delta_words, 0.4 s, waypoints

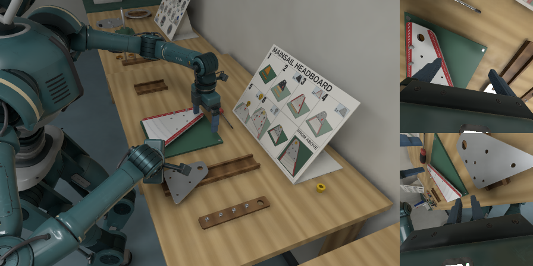R -116 605 614, 3 70 71, -2 72 -70, 21. L 17 612 825, 0 100 1, 50 1 -86, 110. Base. Camera 1541, 0 63 77, 100 0 0

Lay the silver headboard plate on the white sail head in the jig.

R right 0 L right 0 tipaway 0 B529451439
